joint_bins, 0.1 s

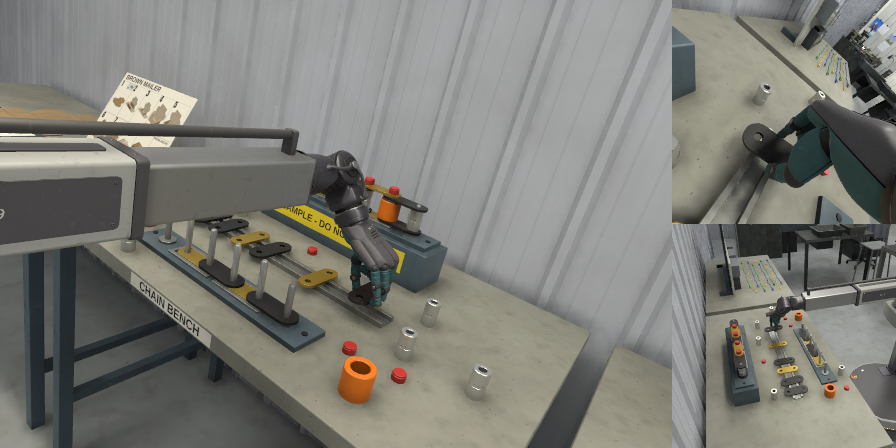R joints -3 89 264 -36 -81 87, 844 -63 903, 8 2 -100, 18 -98 0, 17, tips 15 18 124, 22 72 124, 6 28 74, -12 69 120, -28 85 105. Torso joints 617. Base. Camera 169 -496 1311, 73 59 -35, 68 -71 21

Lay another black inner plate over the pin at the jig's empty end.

124 130 115 132 133 116 4 128 128 128 128 128 128 128 128 128 128 128 128 128 128 128 128 128 128 128
